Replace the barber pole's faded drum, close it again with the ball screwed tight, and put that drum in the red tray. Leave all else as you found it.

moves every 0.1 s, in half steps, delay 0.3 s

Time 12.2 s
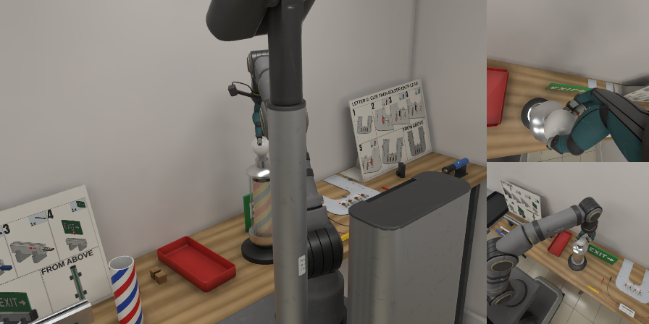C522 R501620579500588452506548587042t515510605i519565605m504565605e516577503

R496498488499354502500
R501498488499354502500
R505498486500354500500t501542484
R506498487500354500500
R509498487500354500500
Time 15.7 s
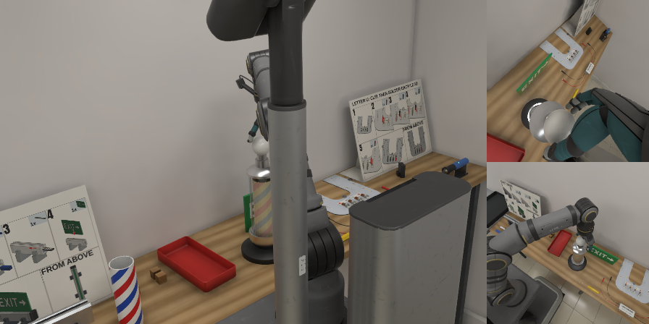C522 R503620580456588481582548531067t513500604i518579605m504579605e514575499

R497502491498608499500
R499500494498568499500t500504500i500497500m500498500
R498500499498530499500t500509500i500492500m500492500
R498500499500512500500t500513500i500488500m500488500
R498500499500504500500t500506500i500489500m500488500
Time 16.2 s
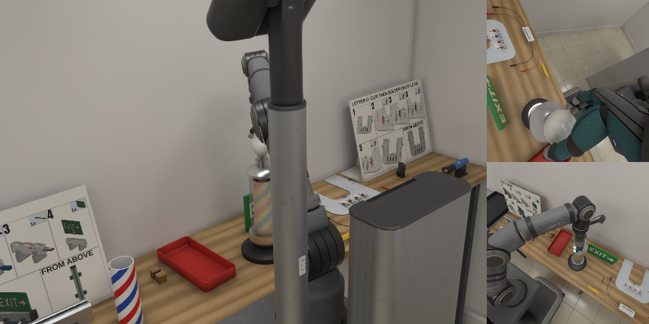C522 R505620580460588526571548448066t513500604i518579605m504579605e511576499

Rt499500500i500495500m500495500
Rt500505500i500497500
Rt501523497i499488498m500495499
Rt503539489i499478494m500489497
R502500501500494500500t504543485i499473492m500487496
R504498505500456500500t503541486
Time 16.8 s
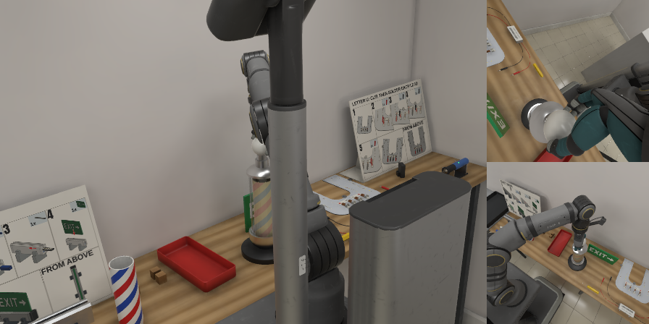C522 R505620580463588530566548442047t513507604i518567605m504567605e511576499

R506498509500408500500m500486497
R506498512500370500500t502535489i500477494m500488497
R505498513500356500500t501528493i500482496m501491498
R502498514500354500500t500520496i500487498m501494499
R498498513501354498500t499515498i500490499m501496499
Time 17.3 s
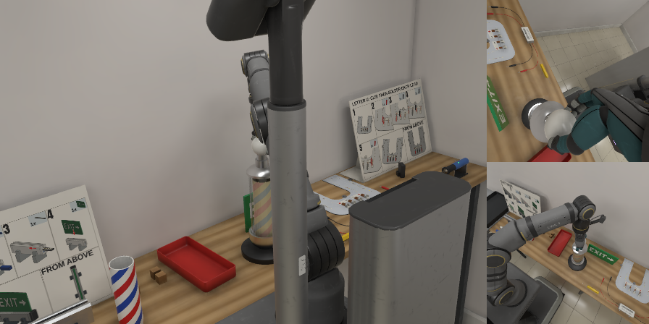C522 R505620580457588521577548458043t514511605i517566605m503566605e511576499

R494498513501354498500t499512499i500493500m500497500
R490498510500354500500t498510499i500494500m500498500
R490498508500354500500t499513498i500492499m500497499
R489500505500354503500t499519497i499487498m500494499
R489500502502354501500t500529494i499481496m500490498
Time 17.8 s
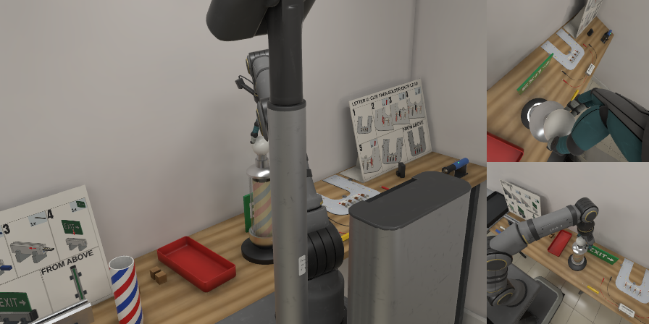C522 R503620580462588471573548550045t514510605i518567605m504566605e514576500

R487500498499354502500t501534490i499476494m500488497
R489500495500354500500
R490500493499354502500t500532491i499478494
R492500490499354502500t500529493i500480496m501490498
R494500488500354500500t499524495i500482497m501492498
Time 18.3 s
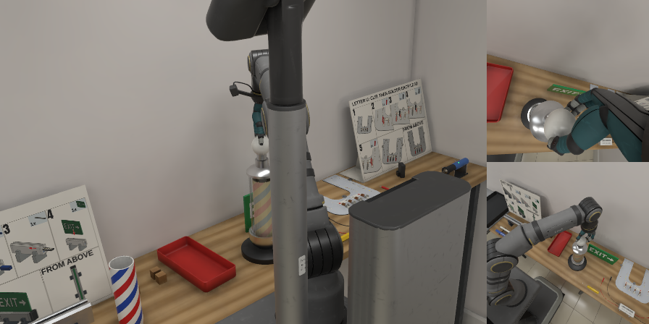C522 R502620578510588453488548587043t514511604i518567605m503566605e517577503

R498502486500354500500t499519497i500486498m501493499
R500502486500354500500t499515498i499488499m500494499
R505500486497354500500t499512498i499490499m500495499
R506500487498354499500
R510500490498354499500t501518497i500486498m500493499
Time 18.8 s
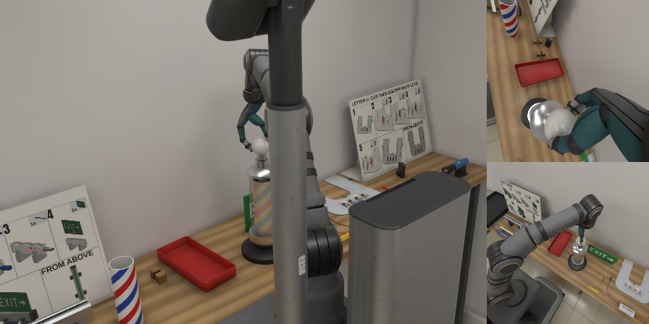C522 R503620577547588488417548528044t513511605i518567605m504567605e518578506

R513500492500354500500t502527494i500481496m500490498
R515500496498354499500t503532492i499478495m501488497
R515500496498360499500t502525495i499482497m501491498
R513500499498398499500t501510499i500493499m500497499
Rt500499500i501501500m500501500
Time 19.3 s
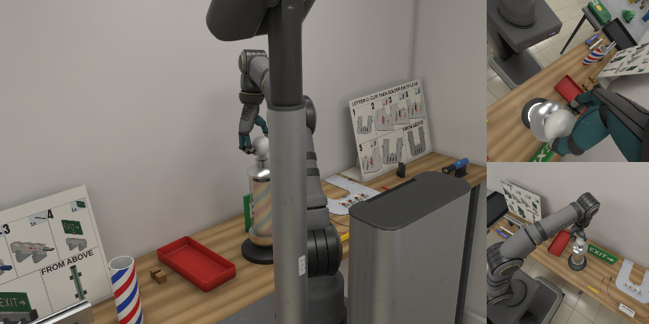C522 R505619577531588537439548437044t512511604i518567606m503567605e520578505

R502500501500524500500t501499500i500502500m500502500
R493498503500588500500t501498500i500502500m500502500
R489498505500630500500t501498500i500502500m500502500
R487500508500642500500t500495500i500505500m500504500
R489500509500644500500t500491500i500510500m500510500
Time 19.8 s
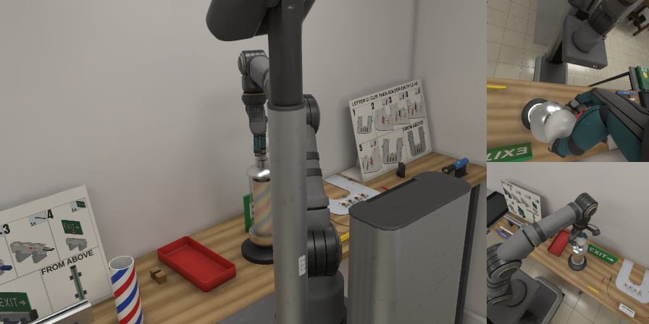C522 R506620578504588548487548413047t511509604i518569605m503569605e521577504

R492500511500644500500t501493500i500508500
R494500513500644500500i500504500m500505500
R498502513500644500500
R501500513500644500500m500499500
R504500512502646501500
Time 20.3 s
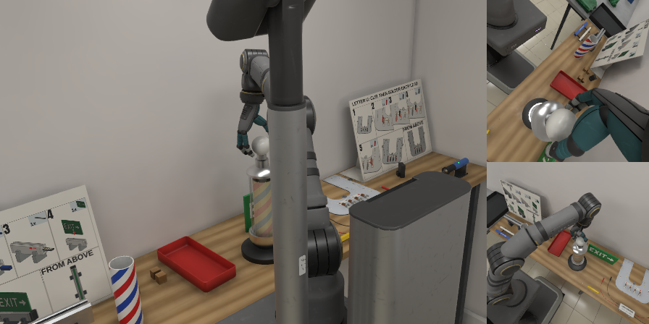C522 R505619577541588525423548458062t512503604i518577606m503577605e519579506

R505498511502644501500
R508500510500644500500
R510498510500644500500
R511500508500644500500
R514498505502644501500
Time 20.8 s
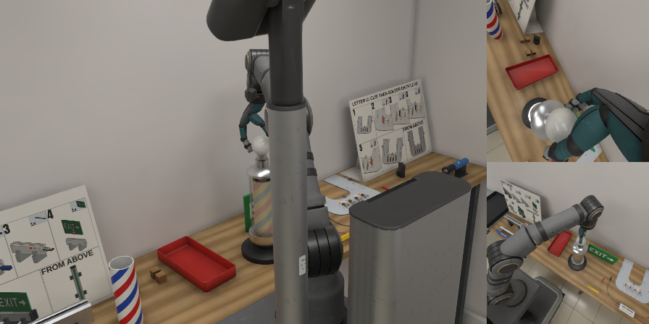C522 R503620577538588471434548557066t513500604i518579606m503579605e518578505

R512498501500644500500
R511498498500644500500
R511498495500644500500
R510500492501644498500
R509500491501646498500
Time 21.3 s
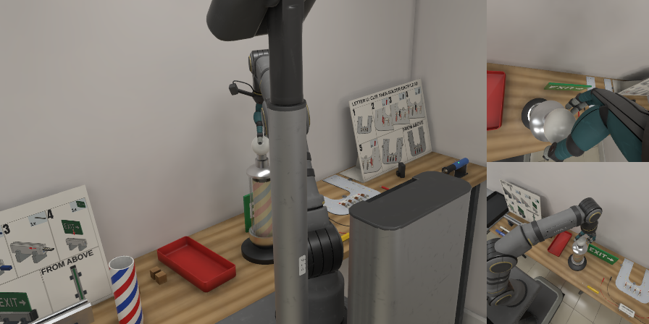C522 R502619579491588453521548585066t513500604i518579606m503579605e516576502

R505500489500646500500
R504500488500644500500
R501500488500644500500
R498498489498640499500
R496498492498608499500e479508505
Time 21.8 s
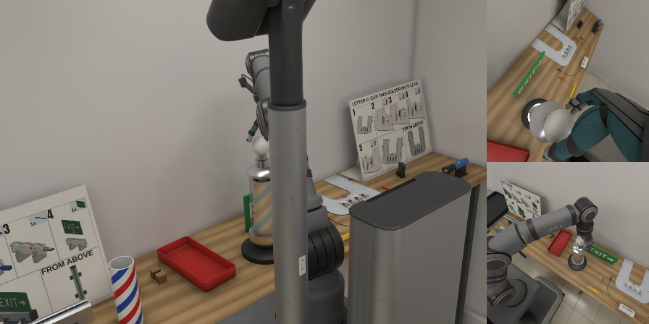C522 R503619581454588487585548520066t513500604i518579606m503579605e514575499

R496500495498566499500t500503500i500499500m500498500
R497500498500530500500t500508500i500493500m500492500
R500500500500514500500t500512500i500489500m500488500
Rt500511500i500490500m500489500
Rt500504500i500497500m500495500
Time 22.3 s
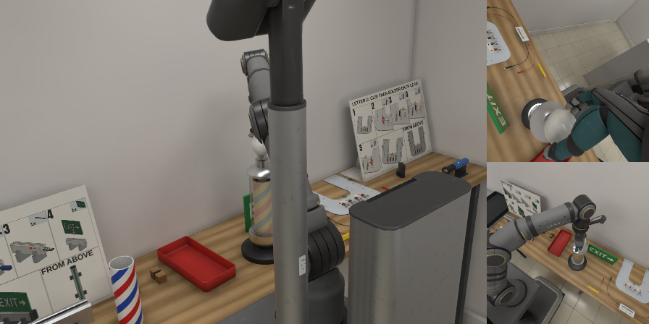C522 R505619580461588528568548444065t513501604i518578606m503578605e510576499

Rt500498500i500499500m500500499
Rt501514499i500491499m500495499
Rt502531493i499480496m500489497
R500498503500494500500t504543485i499473492m501484496
R501498506500456500500
R504498508500408500500t503540485i499473492m501484496
R505498513500370500500t502535489i499476494m500485497
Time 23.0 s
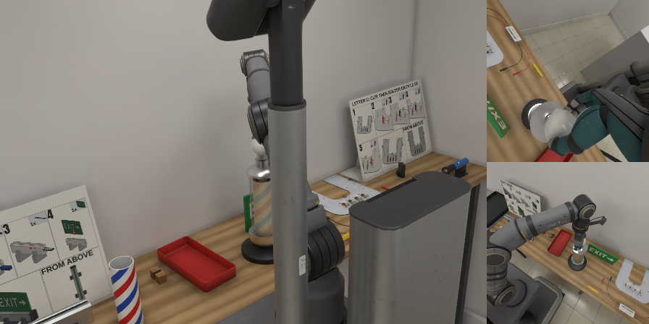C522 R505619580463588531564548440044t513511605i518567605m503567605e510576499

R504500515500356500500t501529493i500480496m500488498
R500500514500354500500t500521496i500485498m501491499
R497500515500354500500t500515498i500490499m501493499
R494500513500354500500t499512498i500493499m501495499
R492500511502354501500t499509499i500495499m500496499
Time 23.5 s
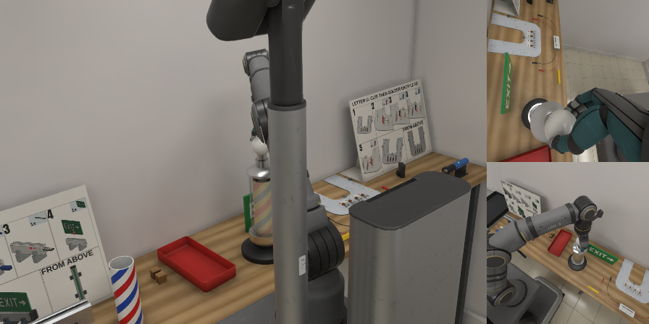C522 R504619581452588501587548492043t513512605i517567605m502567605e512576499

R490500508502354501500t499510499
R489500505502354501500t500517498i500491499m500494499
R487500501500354500500t500528494i499485498m501491498
R487500498500354500500t501537489i499478495m501487497
R489500495500354500500t500536490
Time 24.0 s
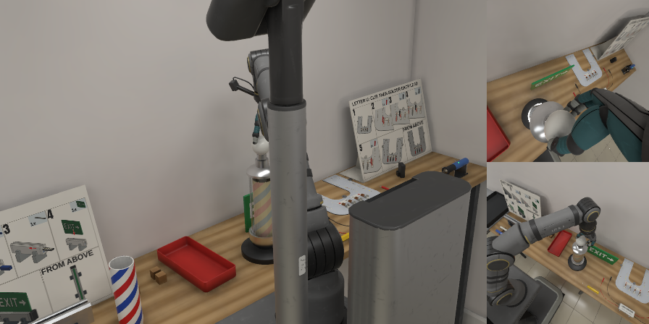C522 R502619580477588458545548575045t513509605i518567605m503566605e515576501

R490500493500354500500t500533491i499479495
R492500490500354500500t499529492i499482496m500489497
R495500489499354502500t498524495i500485498m500491498
R498500489499354502500t498519496i500488498m501492498
R501500488499354502500t497516498i500490499m501493499
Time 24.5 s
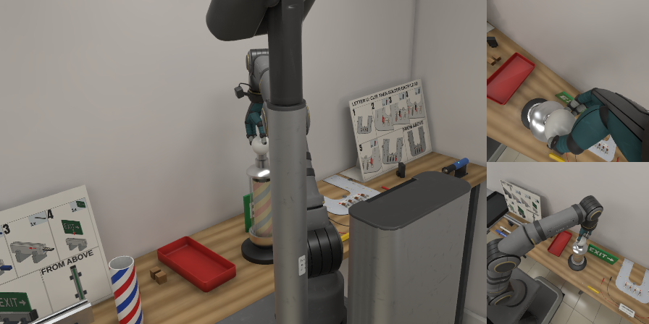C522 R502619578528588461453548574043t514511605i518566605m503566605e517578505

R504500488500352500500t497514498i499491499m501494499
R506500487498352499500
R510500490498354499500t498517497i499489498m500492498
R511500491498354499500t499523495i499484497m500490497
R513500495500354500500t500527493i499481496m500488497
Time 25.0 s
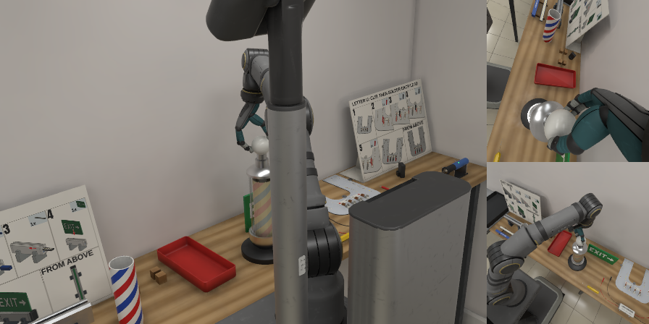C522 R504619577547588508412547491044t514511605i518567606m504567606e519579506

R514500498500358500500t500523495i500484497m500490498
R510500500498396499500t500509499i500494499m500496499
R504500501498448499500t500499500i500501500m500501500
R496500502500526497500t500498500i500502500
R491500503500588500500t500498500i500502500m500502500
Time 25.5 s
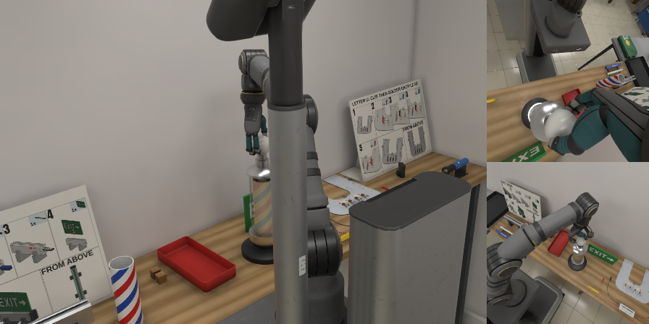C522 R505619578518588545461548421043t513512604i518567605m503567605e521577504

R487500505500628500500t500498500i500502500m500502500
R487500508500642500500t500495500i500505500m500505500
R490500510500644500500t500491500i500509500m500509500
R492500511500646500500i500507500
R495500514499644502500
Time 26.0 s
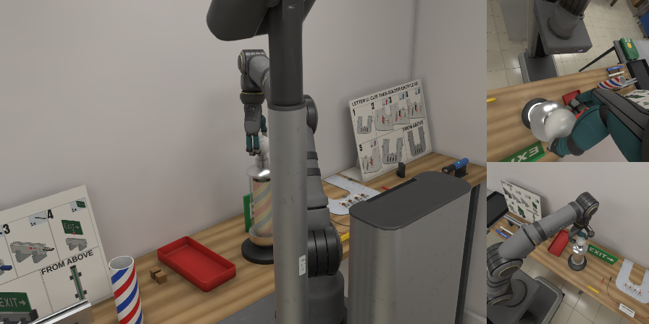C522 R505619578522588543455548425049t513509604i518570605m503570605e520578505

R498498513499644502500
R501498516500644500500
R505498513500646500500
R506500512500646500500
R510500510502644501500
